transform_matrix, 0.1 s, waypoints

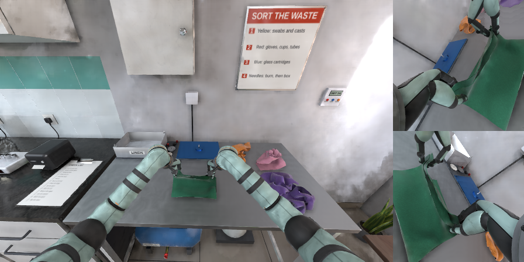R 571 -61 78, -7 -2 -100, 92 39 -7, 0, tips 13 32 106, 18 44 106, 4 43 106. L 571 117 82, -6 2 -100, -92 39 7, 0, tips 14 -33 104, 19 -45 105, 4 -46 105. Base. Head 2 27. Camera 110 3 599, 87 2 -50, 3 -100 0
right matrix: -0.391 0.918 -0.066 0.571 0.920 0.390 -0.023 -0.061 0.005 -0.070 -0.998 0.078; gripper: 0.000; thumb: 0.013 0.032 0.106; index: 0.018 0.044 0.106; middle: 0.004 0.043 0.106
left matrix: -0.389 -0.919 -0.063 0.571 -0.921 0.388 0.023 0.117 0.004 0.067 -0.998 0.082; gripper: 0.000; thumb: 0.014 -0.033 0.104; index: 0.019 -0.045 0.105; middle: 0.004 -0.046 0.105
base: 0.000 0.000 0.000
head: 0.026 0.473

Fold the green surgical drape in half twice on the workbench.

right matrix: -0.391 0.916 -0.093 0.581 0.920 0.389 -0.041 -0.062 -0.001 -0.102 -0.995 0.066; gripper: 0.001; thumb: 0.015 0.056 0.096; index: 0.016 0.028 0.099; middle: 0.004 0.035 0.102
left matrix: -0.387 -0.919 -0.072 0.581 -0.922 0.386 0.030 0.118 0.000 0.077 -0.997 0.070; thumb: 0.014 -0.048 0.098; index: 0.017 -0.035 0.101; middle: 0.004 -0.040 0.102
